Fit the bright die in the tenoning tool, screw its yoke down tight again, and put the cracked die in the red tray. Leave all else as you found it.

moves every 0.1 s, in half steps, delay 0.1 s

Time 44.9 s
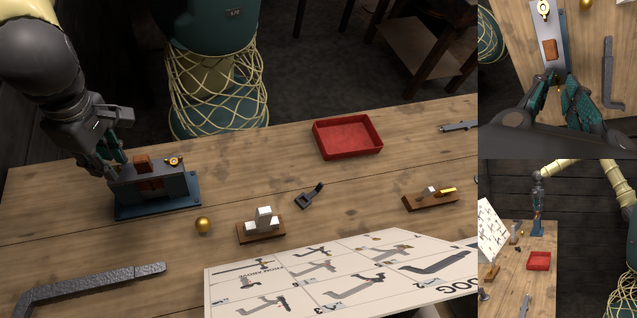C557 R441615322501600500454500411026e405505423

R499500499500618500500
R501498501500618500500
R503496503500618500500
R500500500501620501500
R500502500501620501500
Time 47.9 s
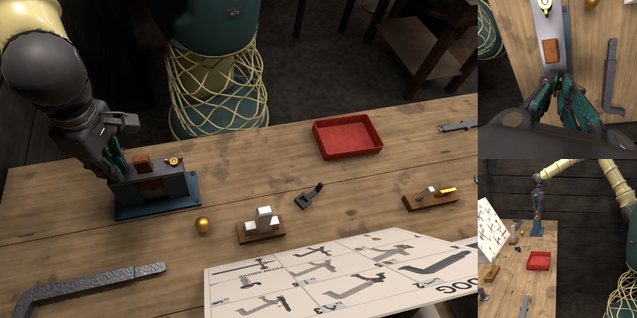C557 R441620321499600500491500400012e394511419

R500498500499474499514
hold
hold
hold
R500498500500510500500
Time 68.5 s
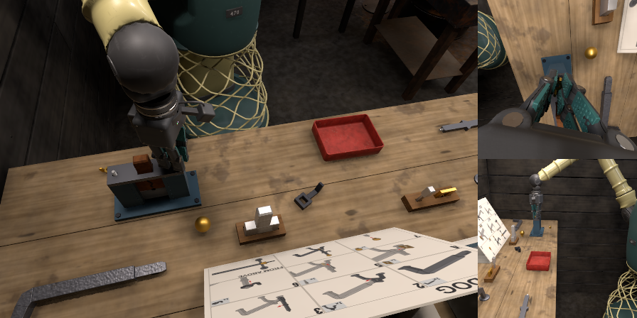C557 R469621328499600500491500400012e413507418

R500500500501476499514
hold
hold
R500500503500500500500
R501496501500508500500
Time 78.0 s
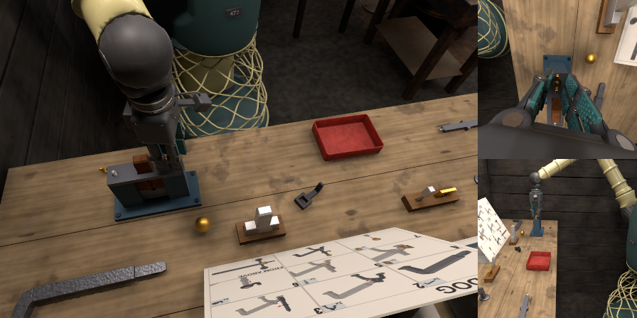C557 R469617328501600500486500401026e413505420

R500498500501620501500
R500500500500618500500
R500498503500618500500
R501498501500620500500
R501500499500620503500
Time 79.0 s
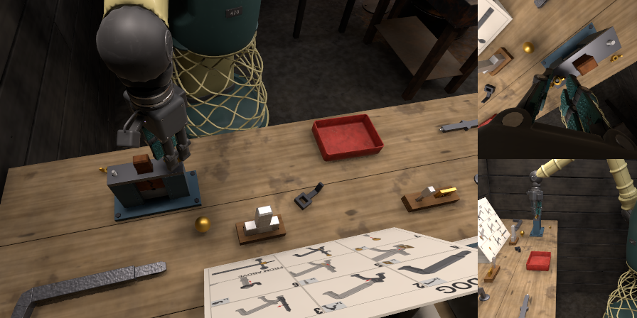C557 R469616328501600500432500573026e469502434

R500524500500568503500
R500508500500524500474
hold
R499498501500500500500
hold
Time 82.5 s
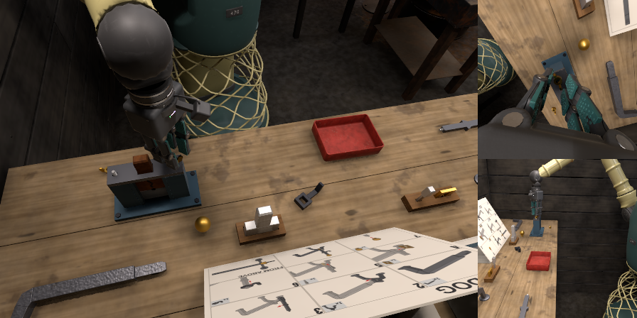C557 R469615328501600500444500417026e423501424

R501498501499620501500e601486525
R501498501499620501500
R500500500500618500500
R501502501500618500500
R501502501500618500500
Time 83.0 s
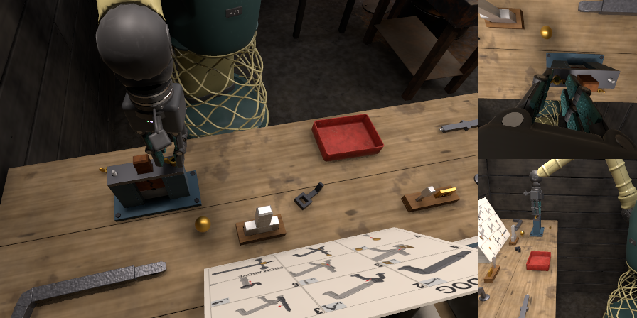C557 R469615328500600500401500514026e451498431

R499508501500618500500
R499522501501618501500
R500534500501610501500
R501524499500570500500
R500508500500526500474
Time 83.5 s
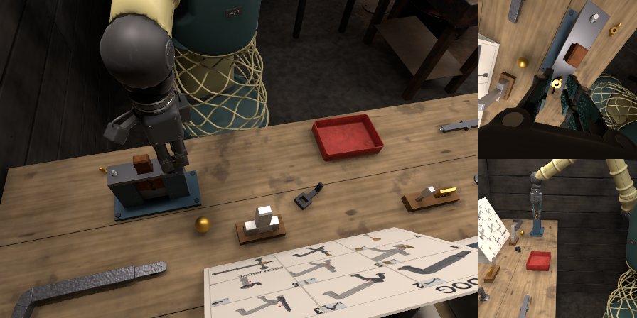C557 R469620328500600500474500597026e481506433

hold
hold
R499500501499498501500
R499500501499490501500
R500500500500450500500
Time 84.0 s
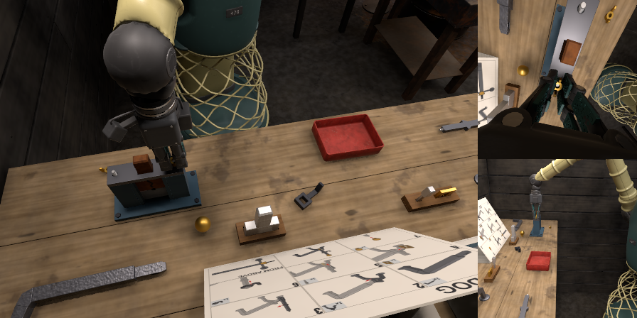C557 R469621328500600500478500598012e481507434

R500500500500404500500
R499500501501384499500
R499500501501380499500
R499500501501380499500
R499500501501380499500
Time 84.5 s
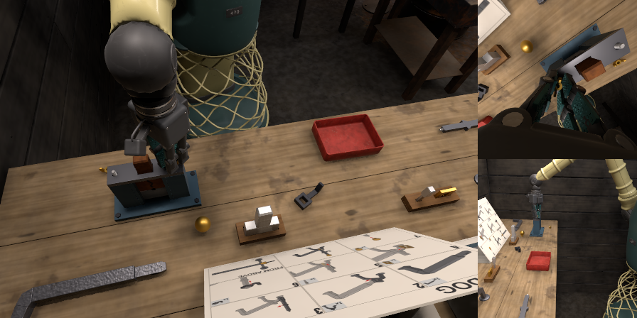C557 R469620328499600500414500551012e462501431

R500500503501380499500
R500500503501380499500
R500500503501380499500
R500500503501380499500
R500500503501380499500
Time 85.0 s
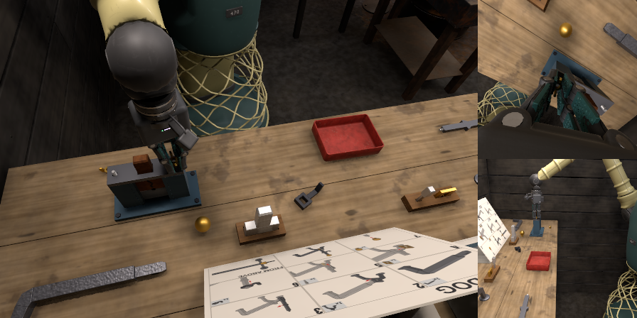C557 R469620328500600500423499436012e428501423

R501500501501380499500
R499500501501380499500
R499500501501388499500
R499500501501430499500
R499500501501474499515
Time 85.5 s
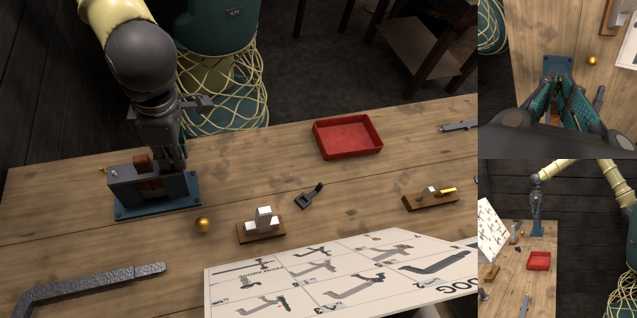C557 R469620328500600500511500401012e408508416

R501500501500496500514
hold
hold
R500496500500508500500
R500482500500550500500
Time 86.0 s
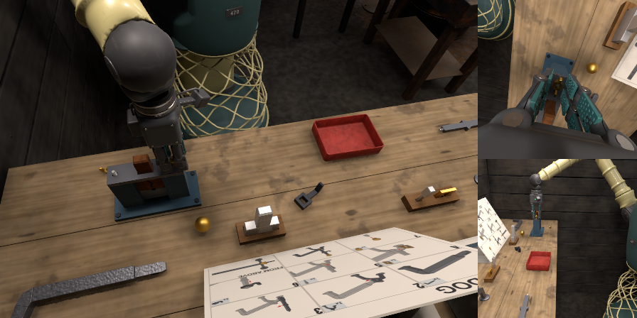C557 R469620328500600500522500402026e405510415

R501468501500594500500
R504468504500616500500
R503482503500620500500
R500496500501620501500
R499500499501618501500
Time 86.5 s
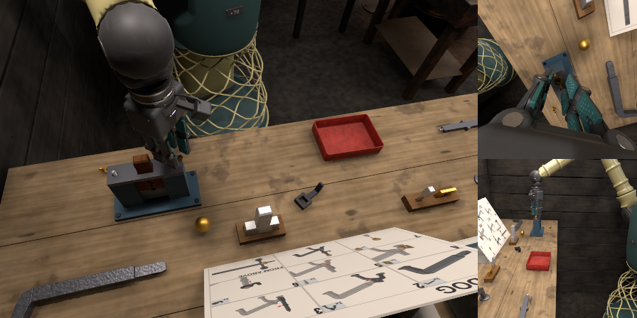C557 R469615328500600500444500417026e423501424

R500498500500618500500
R501498501500620500500
R500500500500620500500
R501500499499618501500
R500502500500618503500
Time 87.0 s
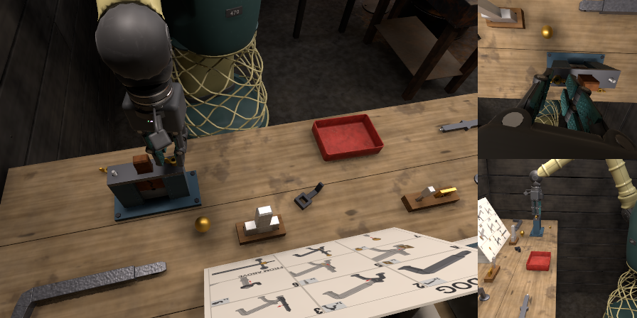C557 R469615328501600500403501525026e457499433

R501508501501620501500
R503524500500620500500
R503534500500610500500
R501526501500568500500
R500508500500524500474
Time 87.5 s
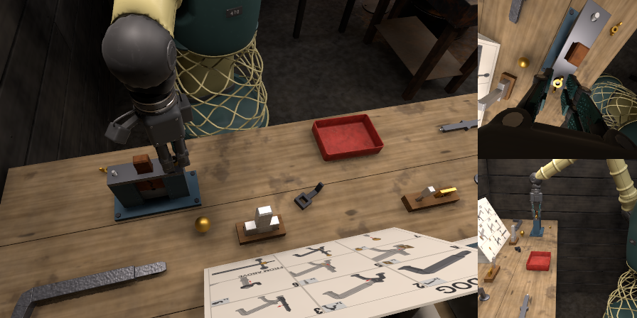C557 R470619328500600500468500595026e480506434

hold
hold
hold
R501500501500490500500
R501500501500450500500
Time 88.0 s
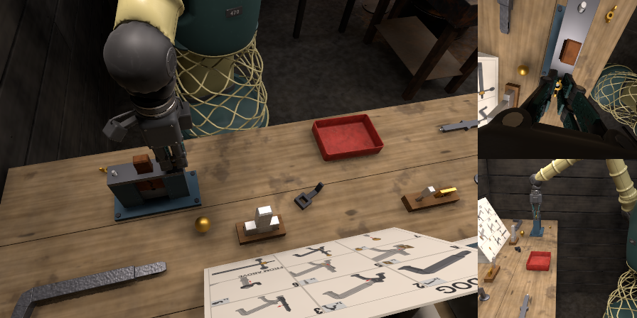C557 R469620328500600500478500598012e482507434

R501500501500406500500
R501500501500382500500
R501500501501378499500
R501500501501378499500
R500500500501380499500
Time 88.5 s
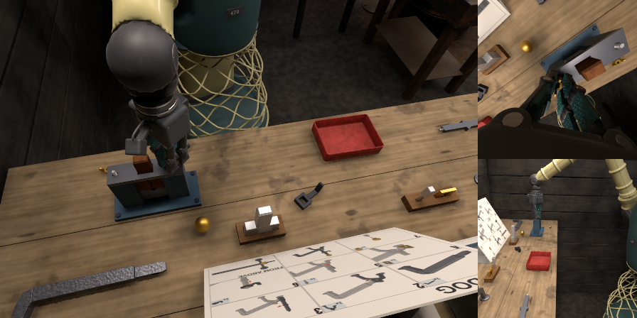C557 R469620328499600500414499552012e463501431

R501498501501380499500
R501498501501378499500
R501498501503380497500
R501498501503380497500
R501498501501380499500
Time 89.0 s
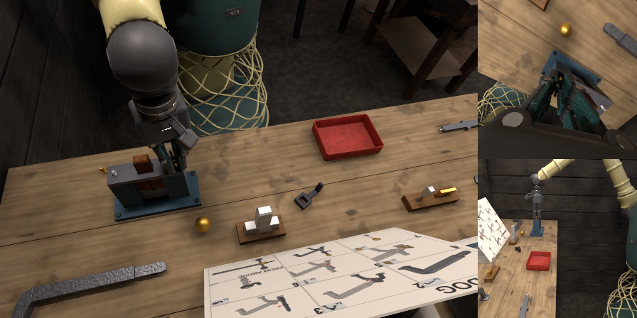C557 R469620328499600500423499436012e429501423

R501498501500380497500
R501500501501380499500
R500498500501380499500
R501496501501384499500
R500494500501396499500e415550470
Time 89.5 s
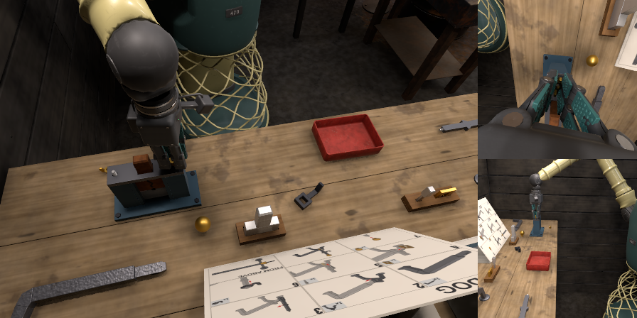C557 R469620328499600500524500403012e404511415

R499494501501436499500
R500500500501476499500
R501500501
hold
hold
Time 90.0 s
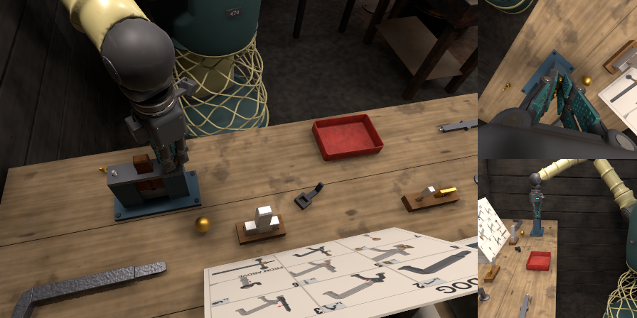C557 R469619328500600500560500420012e397516412

hold
R503478506500504500500
R506460517500510500500
R515466551500516500500
R524490579500520500500
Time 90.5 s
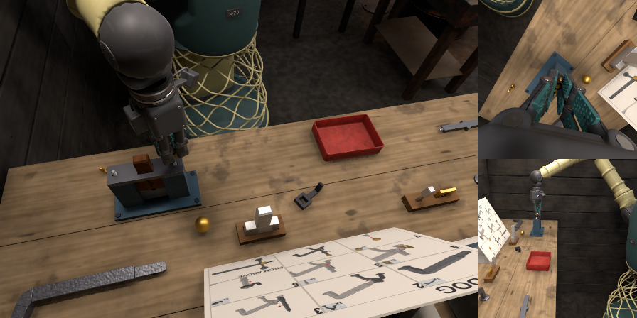C557 R470614333500600500554500416012e397512417

R527526587501522501500
R525558577501524501500
R521586556500524500500
R515596539501524499500
R510600524501524499500
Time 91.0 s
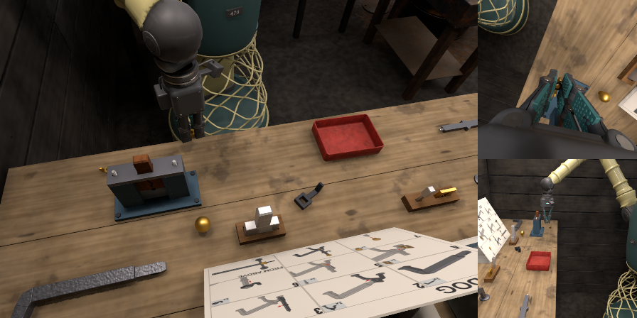C557 R476628350500600500537500407012e403506423

R506598514500522500500
R504582507500516500500
R501560504499510499500
R499540501
R499526501
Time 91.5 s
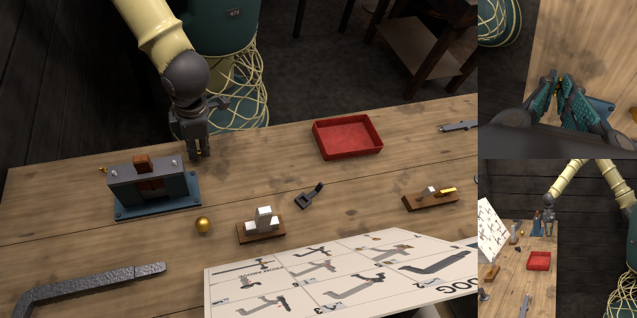C557 R477651353500600500522500403012e416509414

hold
R500504500500500500520
hold
hold
hold
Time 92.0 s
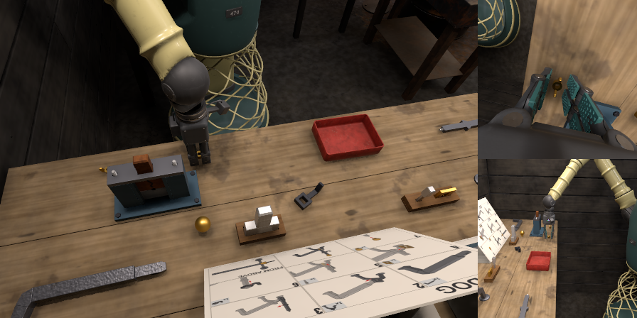C557 R477652353500600500522500403032e416510413

hold
hold
R501476501
R503450500
R501422501
R499406499500500500530e464476543
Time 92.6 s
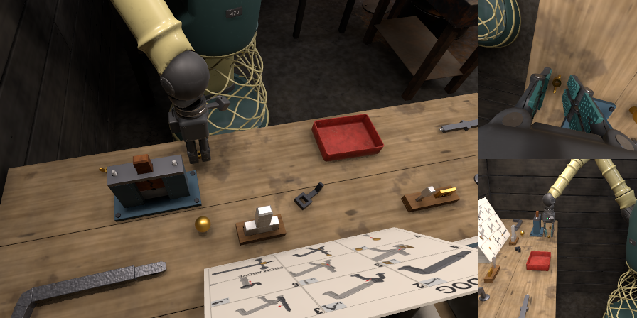C557 R477647353500600500522500403032e414508416

R494398494e463478545
R491398489e465482542
R484402479e468488536
R475406471e469492526
R465414458e469500515
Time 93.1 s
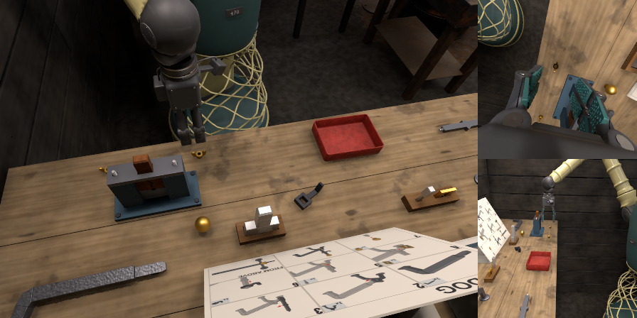C557 R475621350501600500522500403062e405502427

R458426446e475506503
R451444433e477514489
R445466427e481520476
R444500429e482526466
R448532439e485530461
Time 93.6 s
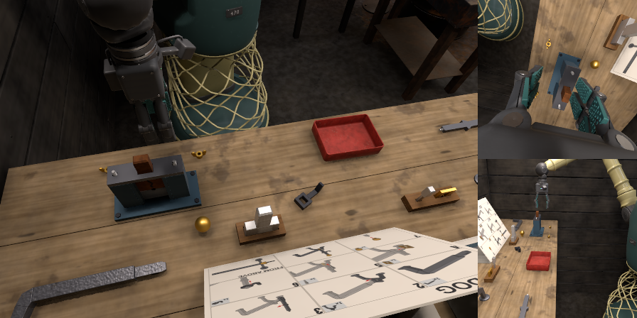C557 R461603333501600500522500403062e396506425

R464562457e494528461
R480580475e499524463
R493574493e502518472
R499556501499500501500e504512482
R501536504
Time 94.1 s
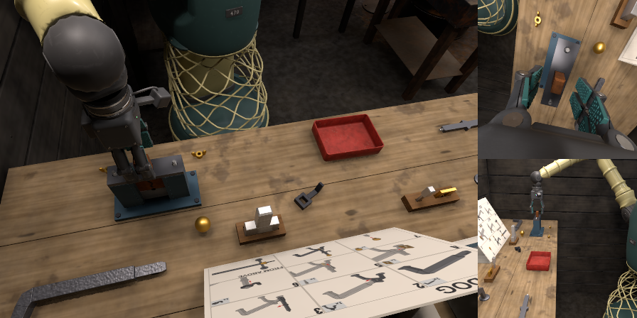C557 R454618324501600501522501403062e395512417

R503524503
R501512501
hold
hold
R501500501500500500460
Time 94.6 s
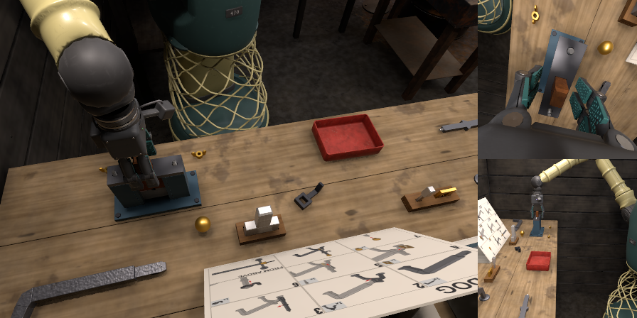C557 R455624325500600500522500403062e396513415

R501500501500500500460
R500500500500500500460
R500500503500500500460
R500500503500500500490
R500500503500500500490
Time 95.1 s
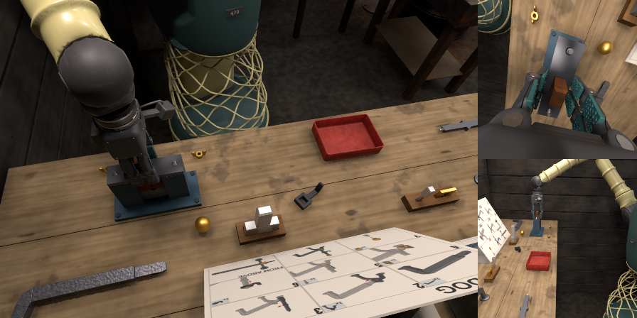C557 R455624325500600500522500403042e396513415

R500500503500500500490
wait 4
R500478503
R500458503
R503438503
R501434501
R500428503
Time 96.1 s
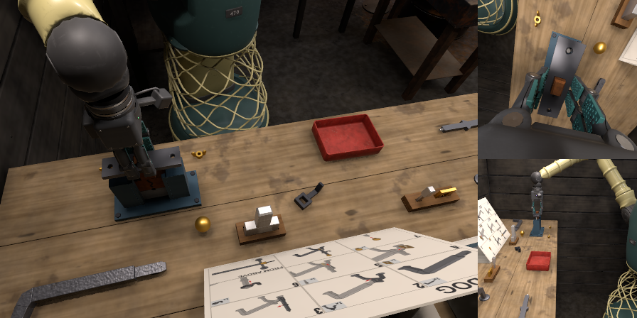C557 R455614325500600500522500402042e395511419

R497426511
R492444543
R486478575
R483522581e463488547
R484558571e469498526
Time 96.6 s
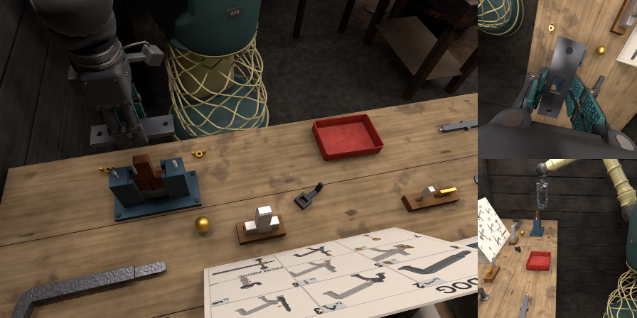C557 R452606338500600499522499402042e389505431

R491586552e483504503
R495596540e496508487
R498598528e505514474
R498596520e511518466
R500596511e516520457
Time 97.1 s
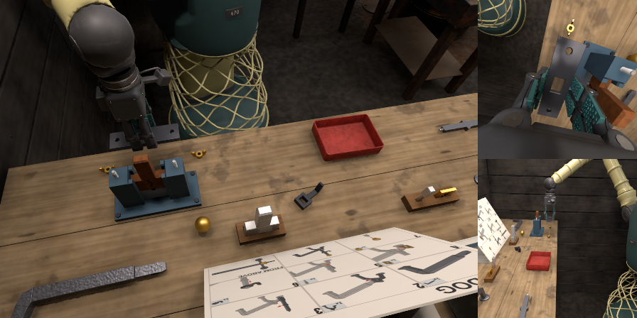C557 R450629347500600500522500402042e388507429

R503590506e520520453
R501574504e519518460
R500552503e514516471
R500534503e508512480
R500522503
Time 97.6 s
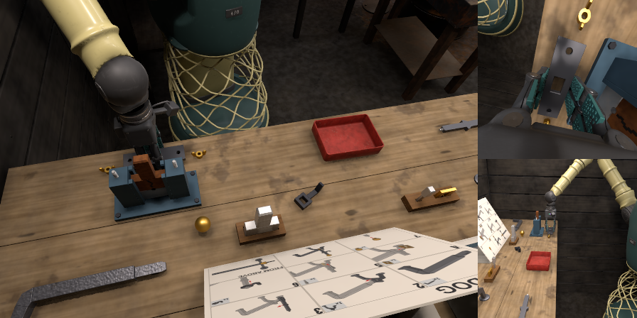C557 R450650348500600500522500403042e392512418

R500510503
R501504501500500500518
R501500501
hold
hold
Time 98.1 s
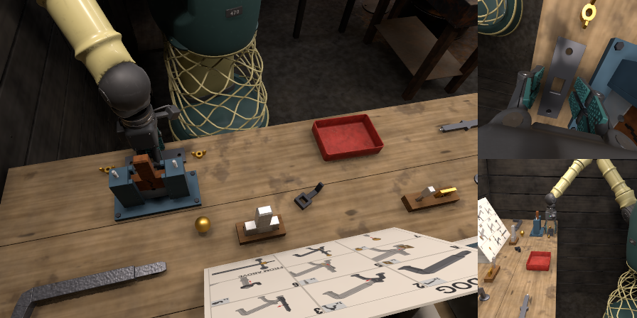C557 R450653349500600500522500402060e393513416

hold
hold
R500474500
R499446499
R499420499
R499406499500500500484
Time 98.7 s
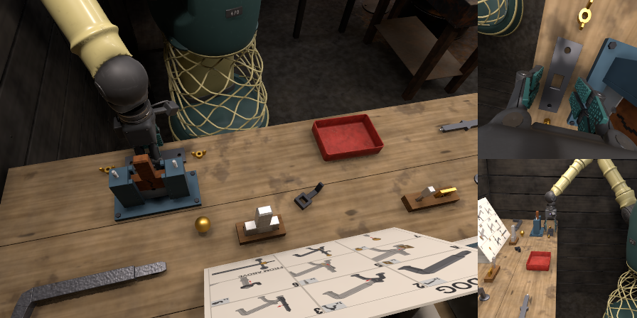C557 R450647348500600500522500402060e392511420

R501396496
R503390491e484482546
R505390489e488484538
R507390481e495486531
R509398470e506490514
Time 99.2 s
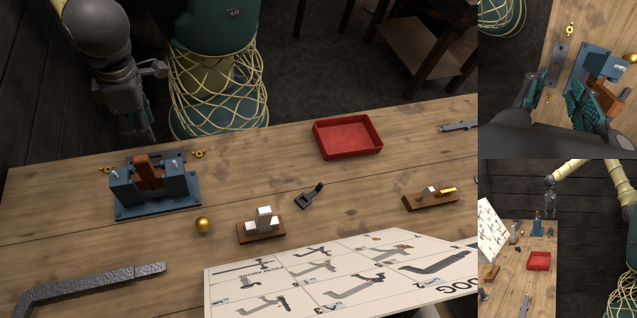C557 R450619347501600500522500403044e386506433

R512412453e517496494
R517454425e532508458
R520500408e541522431
R517550422e536530429
R509580453e523530442
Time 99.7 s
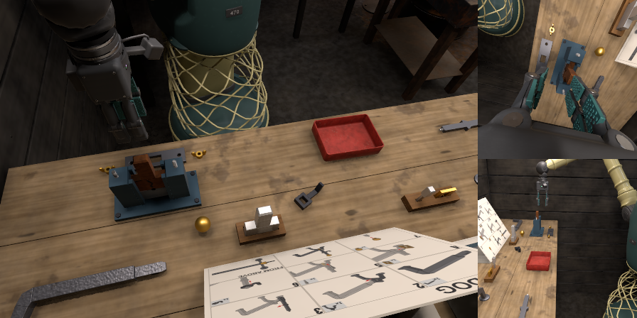C557 R454604329500600500522500402044e393508424

R502578480e512524459
R501562493e505516474
R501544499e503510483
R500530500e503506489
R501516501e500504494
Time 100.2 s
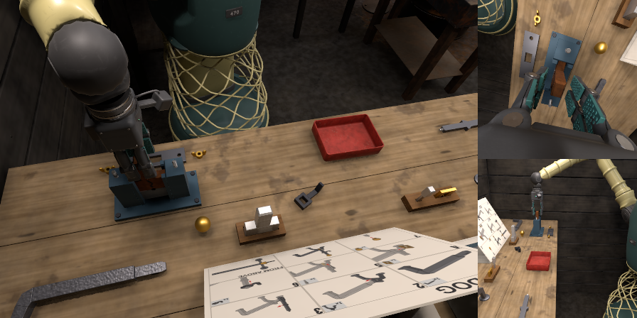C557 R455620325500600500522500403044e396512416

hold
hold
R500498500500500500460
R500500500500500500460
R500500500500500500460
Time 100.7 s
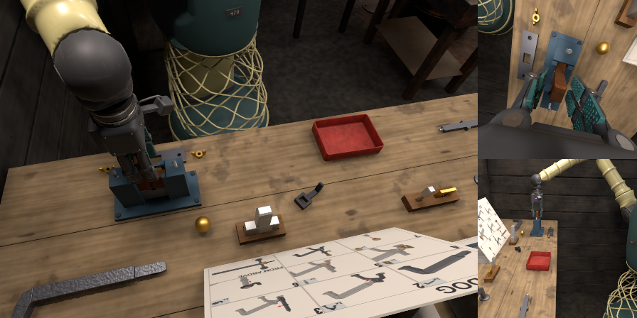C557 R455622325500600500522500403039e395513416

R501500501500500500470
hold
hold
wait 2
R501476501
R501452501
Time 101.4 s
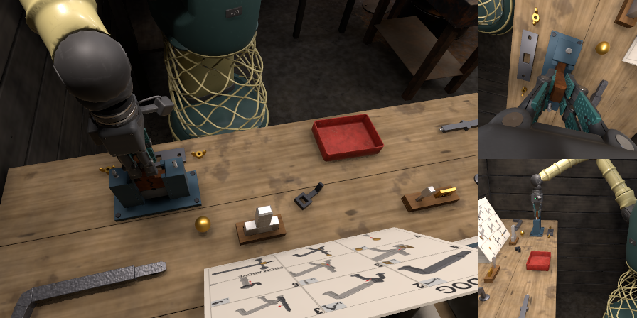C557 R455621325500600501522500403018e395512417

R501430501
R501420504499500501500
R503414503
R511412505
R540422513
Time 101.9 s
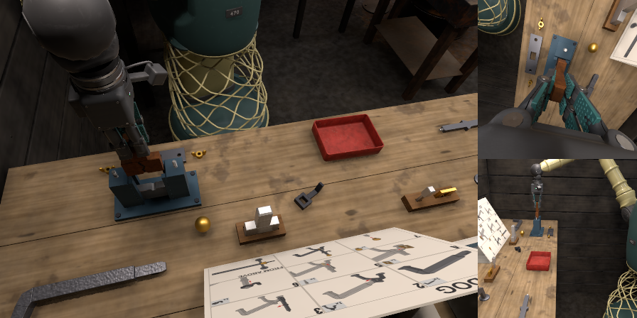C557 R456601325500600500522500403018e396508423

R568438524
R593462534
R600480538e551482505
R604492539
R605496538
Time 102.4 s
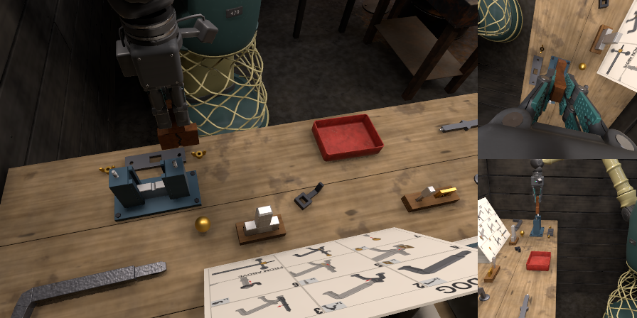C557 R476592333500600500522500402018e406503426

R607494539
R608492541
R605494538
R602496535
R604498534
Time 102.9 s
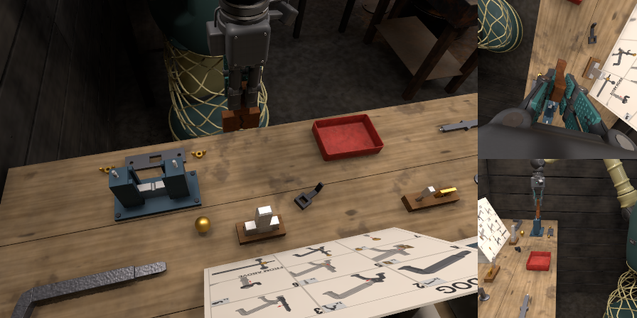C557 R504592343500600500522500403018e424499427

R605498535
R602498535
R600498535
R600496535
R601496536
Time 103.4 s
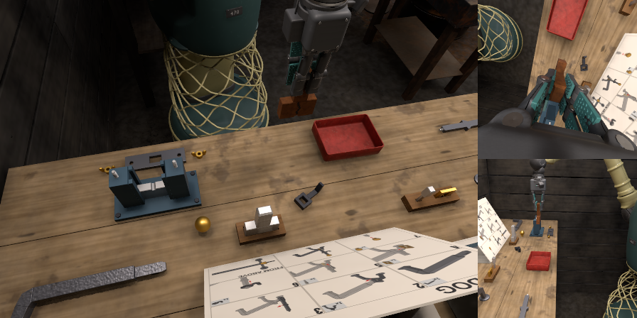C557 R534592354500600500522500402018e447499429

R603496538
R601496536
R600504535
R595520534
R577550527
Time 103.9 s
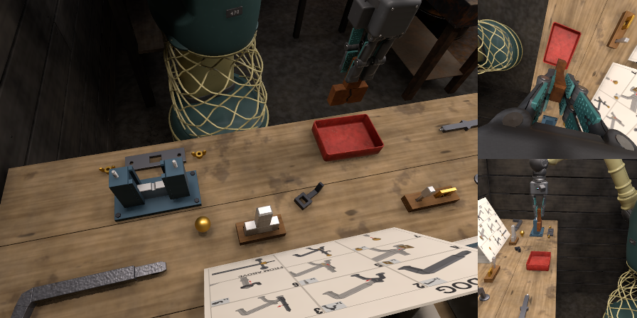C557 R562595364500600500522500402018e468503431

R555578517
R534592511
R519590507
R506570506
R499548504
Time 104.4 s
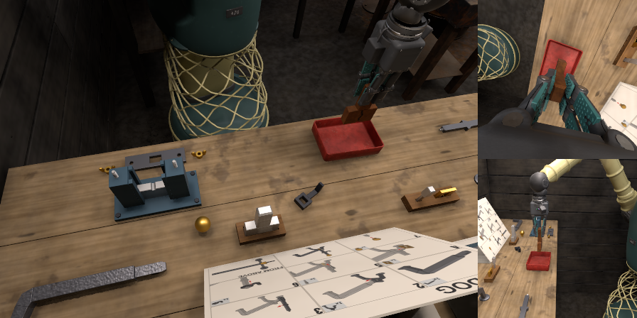C557 R571618368500600500522500402018e479509427

R496522501
hold
hold
hold
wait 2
R500508494
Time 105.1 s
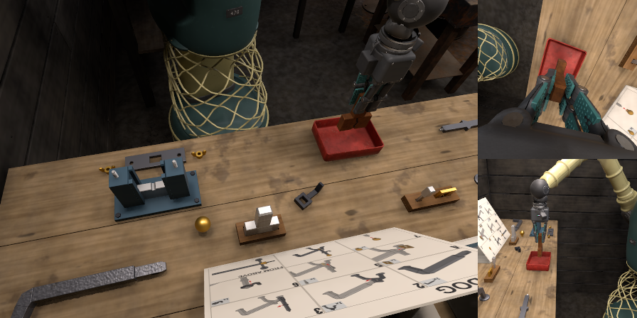C557 R571621368500600500522500402018e479510426

R501524490
R503538491
R500540497
R500532503
R500520503
